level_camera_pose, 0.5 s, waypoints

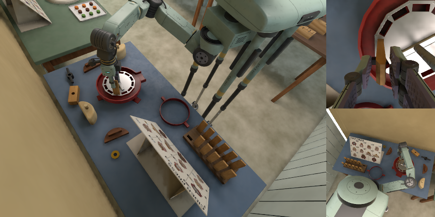R -169 663 515, 0 100 1, 1 -1 100, 25. Base. Camera 840, 10 86 50, 99 -12 0
R458666379500600501501499600025 B500500500

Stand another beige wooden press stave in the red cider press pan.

R461655377500600500500500600030
